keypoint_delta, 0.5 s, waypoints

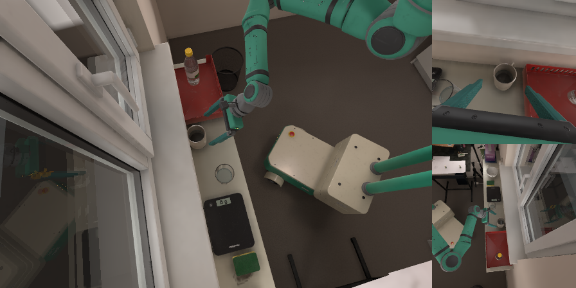R -32 834 341, -60 80 -11, -18 0 98, 121. Camera 1686, -1 95 31, 100 1 0

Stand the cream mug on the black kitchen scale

R474534495500500500500500500
